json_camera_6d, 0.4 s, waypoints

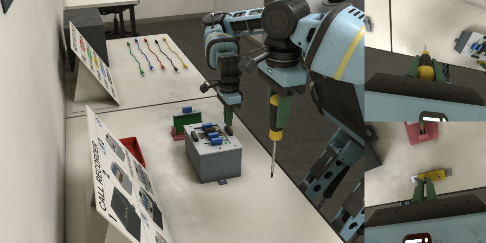R 161 0 1381, 4 88 47, -26 -45 85, 8. L 197 -9 817, 4 88 48, -26 -45 85, 29. Base. Camera 702, -4 -88 -48
{"right": {"position": [0.161, 0.000, 1.381], "rotation": [-0.965, 0.154, -0.210, -0.258, -0.450, 0.855], "gripper": 0.008}, "left": {"position": [0.197, -0.009, 0.817], "rotation": [-0.964, 0.161, -0.210, -0.261, -0.454, 0.852], "gripper": 0.029}, "base": [0.000, 0.000, 0.000]}

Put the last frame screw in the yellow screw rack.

{"right": {"position": [0.160, 0.004, 1.382], "rotation": [-0.965, 0.154, -0.210, -0.258, -0.450, 0.855], "gripper": 0.006}, "left": {"position": [0.197, -0.009, 0.817], "rotation": [-0.964, 0.160, -0.210, -0.261, -0.454, 0.852], "gripper": 0.000}, "base": [0.000, 0.000, 0.000]}
